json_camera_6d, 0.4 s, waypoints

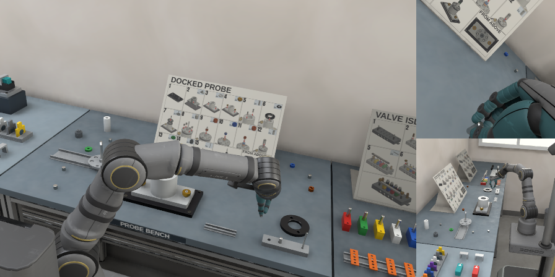R 147 195 1053, -9 87 48, 42 -41 81, 2, tips 13 33 104, 20 49 106, 5 46 105. Base. Camera 1592, 9 -87 -48
{"arm": {"position": [0.147, 0.195, 1.053], "rotation": [-0.903, -0.271, 0.332, 0.420, -0.405, 0.812], "gripper": 0.002, "thumb": [0.013, 0.033, 0.104], "index": [0.020, 0.049, 0.106], "middle": [0.005, 0.046, 0.105]}, "base": [0.000, 0.000, 0.000]}

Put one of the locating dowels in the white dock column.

{"arm": {"position": [0.067, 0.107, 1.132], "rotation": [-0.903, -0.272, 0.332, 0.420, -0.406, 0.811], "gripper": 0.001, "thumb": [0.013, 0.034, 0.104], "index": [0.020, 0.048, 0.105], "middle": [0.005, 0.045, 0.105]}, "base": [0.000, 0.000, 0.000]}
